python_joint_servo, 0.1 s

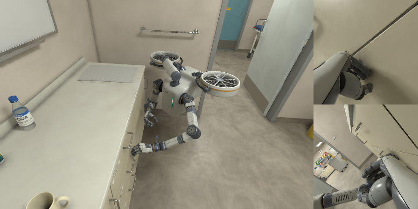R joints -4 16 -28 136 -137 40 -118, 336 86 686, -5 100 -8, 100 5 4, 31, tips 15 23 124, 21 70 125, 4 70 125, -13 71 121, -28 72 109. L joints 68 51 -111 90 101 37 -21, 558 122 537, 65 -41 -64, -57 31 -76, 14, tips 15 -32 124, 21 -61 126, 4 -61 126, -12 -62 121, -28 -63 109. Torso joints 218. Camera 987 815 1570, -55 -60 -59, -75 66 4
right.servo_j([-0.070, 0.272, -0.485, 2.368, -2.384, 0.703, -2.065])
right.gripper.move(0.031)
right.move_thumb(0.015, 0.023, 0.124)
right.move_index(0.021, 0.070, 0.125)
right.move_middle(0.004, 0.070, 0.125)
right.move_ring(-0.013, 0.071, 0.121)
right.move_little(-0.028, 0.072, 0.109)
left.servo_j([1.192, 0.895, -1.935, 1.577, 1.769, 0.645, -0.361])
left.gripper.move(0.014)
left.move_thumb(0.015, -0.032, 0.124)
left.move_index(0.021, -0.061, 0.126)
left.move_middle(0.004, -0.061, 0.126)
left.move_ring(-0.012, -0.062, 0.121)
left.move_little(-0.028, -0.063, 0.109)
torso.move(0.218)

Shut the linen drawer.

right.servo_j([-0.069, 0.273, -0.485, 2.366, -2.381, 0.702, -2.065])
right.gripper.move(0.032)
left.servo_j([1.190, 0.861, -1.925, 1.547, 1.786, 0.635, -0.370])
left.gripper.move(0.018)
left.move_index(0.022, -0.069, 0.127)
left.move_ring(-0.012, -0.061, 0.122)
left.move_little(-0.028, -0.064, 0.109)
